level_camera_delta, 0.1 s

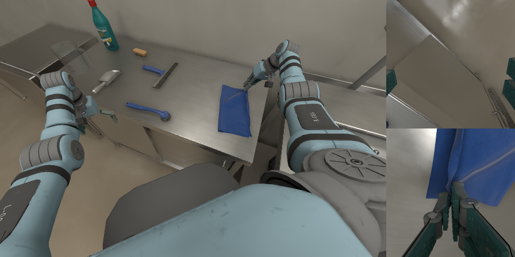R 275 514 579, -29 92 25, -96 -27 -11, 2. L -396 525 344, 0 100 0, -93 0 -37, 120. Camera 564, 0 85 53, 100 0 0

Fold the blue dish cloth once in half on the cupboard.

R504511502500516507503 L500500500
